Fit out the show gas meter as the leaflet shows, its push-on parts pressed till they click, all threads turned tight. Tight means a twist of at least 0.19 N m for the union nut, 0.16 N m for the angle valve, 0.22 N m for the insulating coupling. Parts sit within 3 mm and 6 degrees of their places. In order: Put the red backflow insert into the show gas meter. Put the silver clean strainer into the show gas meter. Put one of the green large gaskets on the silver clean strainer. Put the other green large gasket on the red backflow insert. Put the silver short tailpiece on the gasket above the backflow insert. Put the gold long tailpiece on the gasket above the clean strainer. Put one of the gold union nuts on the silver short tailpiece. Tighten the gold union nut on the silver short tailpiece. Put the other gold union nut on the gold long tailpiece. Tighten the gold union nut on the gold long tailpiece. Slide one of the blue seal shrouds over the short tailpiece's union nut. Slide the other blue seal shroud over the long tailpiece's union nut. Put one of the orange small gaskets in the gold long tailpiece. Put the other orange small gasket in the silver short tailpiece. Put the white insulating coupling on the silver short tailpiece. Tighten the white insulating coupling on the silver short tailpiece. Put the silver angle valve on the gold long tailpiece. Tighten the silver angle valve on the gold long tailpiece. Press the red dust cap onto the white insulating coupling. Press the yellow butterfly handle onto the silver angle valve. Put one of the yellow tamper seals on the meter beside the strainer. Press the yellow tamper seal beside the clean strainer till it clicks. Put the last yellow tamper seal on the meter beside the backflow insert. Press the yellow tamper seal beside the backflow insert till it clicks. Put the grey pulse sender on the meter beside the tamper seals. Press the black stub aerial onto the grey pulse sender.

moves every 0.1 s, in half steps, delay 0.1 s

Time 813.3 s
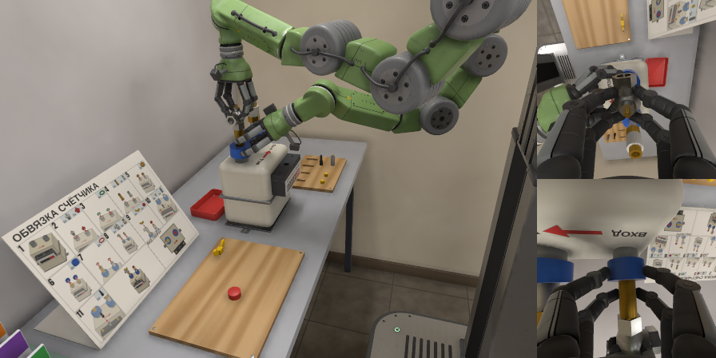C527 R474600504415550517479498402042t518472645i518529646m482518647r482484645e603585501 L472578505499600500412500548018t521516645i518482646m482492643r482510644e529531454

Ri501455477m501455468r501539476 Li502544471m502526483r502470481
Rt500514496i501475492m501474488r501522491 Lt498484493i501525489m501514493r501484492
R502498499t500501500i500499500m500499500r500501500 Lt500499500i500501500m500501500r500499500
Rt500499500i500501500m500501500r500499500 L501492497t500501500i500499500m500499500r500501500
Rt500498500i500501500m500501499r500499500 Lt500501500i500499500m500498500r500502500
Rt500498500i500501500m500501499r500498500 Lt499501499i500499499m500498499r500501499
Rt500497500i500501500m500501499r500498500 Lt499502499i500498499m500497499r500502499
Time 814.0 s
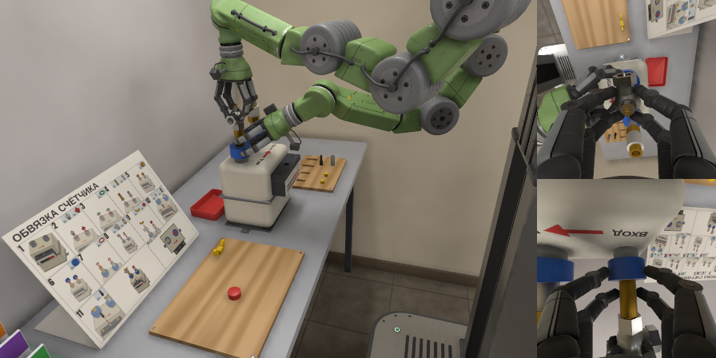C527 R475599504415550517480498402046t518470645i518532646m482521648r482482645e603585501 L472578505499600500413500549023t522519646i518479646m482490644r482513645e529530454

Rt500490500i500508500m500512499r500485500 L503486497t499504500i500496500m500495500r500504500
Rt500486501i500512500m500519499r500481501 L503468497t498511501i500490501m500482502r500516502
R511494495t500491501i500510501m500516500r500483501 L503446497t498512501i500492501m500481503r500519502e493474505
R527486493t500498501i500503501m500509500e506498500 L503430497t498507500m500486502r500513501e490468506
R544476492t500503500i500498500e531504502 L504436488t499501500
